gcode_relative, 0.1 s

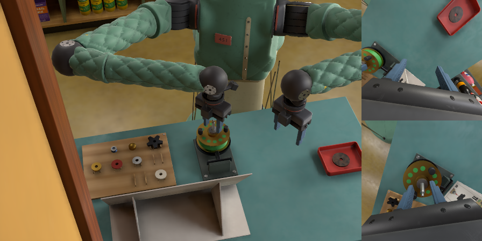R 623 -28 129, 0 0 -100, 50 87 0, 41. L 689 213 203, 0 0 -100, 61 79 0, 75. Camera 1808 104 1514, -65 -13 -75, -16 99 -4

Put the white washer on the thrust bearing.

T1 G91 G1 X-0.2 Y0.3 Z12.1
